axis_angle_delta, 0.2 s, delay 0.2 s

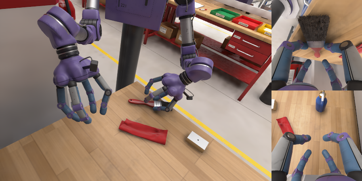R 808 11 1073, 34 46 -82, 32 -88 -36, 60, tips 0 -40 179, 40 0 179, 0 40 179, -40 0 179. L 529 212 939, 6 -59 -81, 65 63 -42, 68, tips 0 46 179, 48 -2 179, 0 -41 179, -41 0 178. Camera 1151 152 1506, -76 -3 -65, -18 97 16

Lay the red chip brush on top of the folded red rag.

right position: 0.0 0.0 0.0; gripper: 6.0; thumb: 0.0 0.0 0.0; index: 0.1 0.0 0.0; middle: 0.0 0.0 0.0; ring: -0.1 0.0 0.0
left position: -0.1 0.2 -0.2; gripper: 3.5; thumb: 0.0 -1.4 -0.4; index: -1.8 0.3 -0.5; middle: 0.0 1.4 -0.6; ring: 1.2 0.0 -0.5
